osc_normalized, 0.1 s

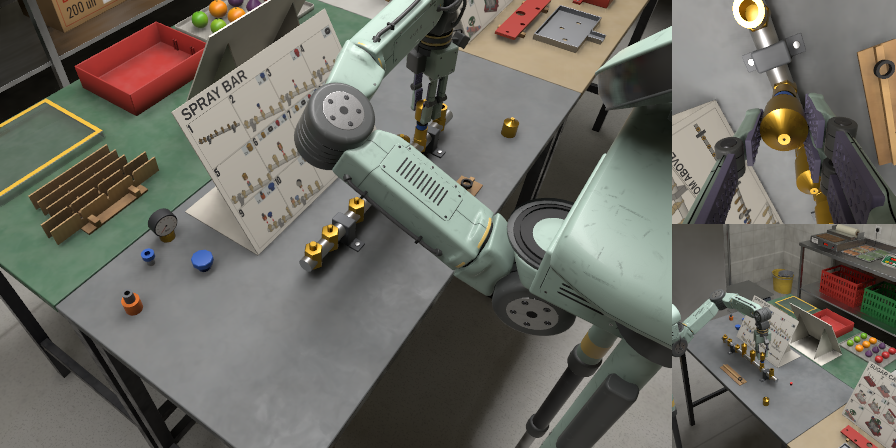R 581 -316 139, 0 0 -100, -94 35 0, 33. Base. Camera 191 548 830, 38 -55 -75, -82 -58 0

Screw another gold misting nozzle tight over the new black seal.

[-0.001, -0.001, -0.014, 0.000, 0.000, 0.000, 0.59, 0.000, 0.000, 0.000]
